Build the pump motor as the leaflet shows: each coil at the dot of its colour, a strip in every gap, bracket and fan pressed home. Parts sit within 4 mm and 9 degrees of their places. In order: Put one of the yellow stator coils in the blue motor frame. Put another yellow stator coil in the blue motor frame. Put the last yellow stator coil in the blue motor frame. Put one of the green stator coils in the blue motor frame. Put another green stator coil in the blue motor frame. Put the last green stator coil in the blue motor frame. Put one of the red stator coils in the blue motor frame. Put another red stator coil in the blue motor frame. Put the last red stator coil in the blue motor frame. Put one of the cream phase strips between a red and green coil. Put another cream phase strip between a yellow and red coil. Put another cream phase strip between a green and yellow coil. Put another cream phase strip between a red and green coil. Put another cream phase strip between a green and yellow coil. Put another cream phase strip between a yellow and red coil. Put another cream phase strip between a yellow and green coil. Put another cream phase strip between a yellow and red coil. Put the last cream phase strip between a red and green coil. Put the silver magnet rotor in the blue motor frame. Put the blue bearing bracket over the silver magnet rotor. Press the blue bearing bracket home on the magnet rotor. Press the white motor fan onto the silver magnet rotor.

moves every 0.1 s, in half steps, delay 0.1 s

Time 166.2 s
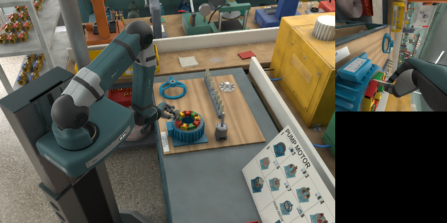C542 R503748509580559510493492599000t516538624i517552625m506545562e473628483

R500516498
R500506500
hold
hold
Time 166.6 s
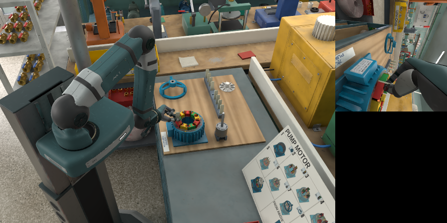C542 R504751509580558510493492599000t514538624i517552625m506545562e474632484

Rt503507498i501494498
Rt501502499i500498499
Rt500499500i500501500
Rt500497500i500503500
Rt500495500i499505500
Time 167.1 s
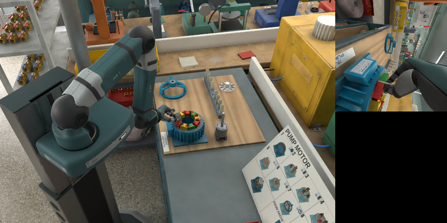C542 R504751509580559510493492599000t514537624i516552625m506545562e474632484

Rt501494500i499509500m500499505
Rt502494500i499510500m500498507
Rt502494501i499509500m500497506
R500498498t503494501i500502500m500499505
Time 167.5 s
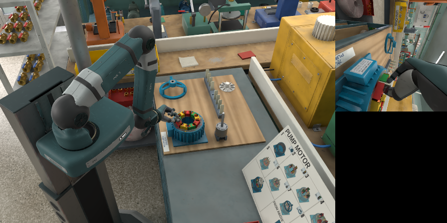C542 R504752509580559510493492599004t513533623i516560625m506544567e474633484

R500480500i500499500m500501504
R504462506500500502500t504496501i500497500m500501504
R524458526498502504500t501502500
R546468549499504508500t499500500i499503500m500500502
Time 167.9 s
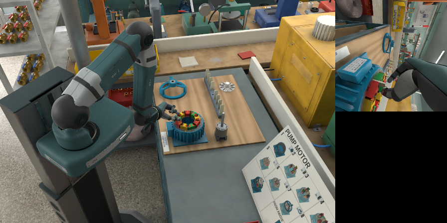C542 R505747510580559510494492599011t517527624i516561625m506544573e473628483

R566486571497504512500t499501500
R577502586497506516500t499500500
R584510594497506516500
R584514594497506516500i500501500
